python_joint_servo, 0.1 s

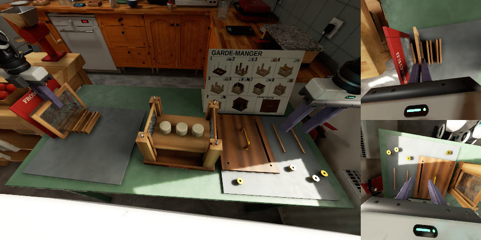R joints 86 67 -76 111 92 -99 41, 415 -329 198, 0 1 -100, -4 100 0, 50. L joints 103 66 -114 62 -79 82 -6, 486 566 135, 0 -1 -100, -1 -100 1, 5. Torso joints 405. Base. Head 6 53. Camera 144 7 547, 60 6 -80, 10 -99 0
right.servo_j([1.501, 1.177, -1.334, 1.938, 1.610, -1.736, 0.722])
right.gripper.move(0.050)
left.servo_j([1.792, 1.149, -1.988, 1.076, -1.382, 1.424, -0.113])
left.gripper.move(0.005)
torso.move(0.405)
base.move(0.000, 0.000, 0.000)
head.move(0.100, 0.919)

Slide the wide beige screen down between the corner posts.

right.servo_j([1.505, 1.177, -1.332, 1.937, 1.614, -1.741, 0.722])
left.servo_j([1.841, 1.142, -2.054, 1.077, -1.354, 1.416, -0.115])
left.gripper.move(0.000)
torso.move(0.404)
head.move(0.099, 0.919)
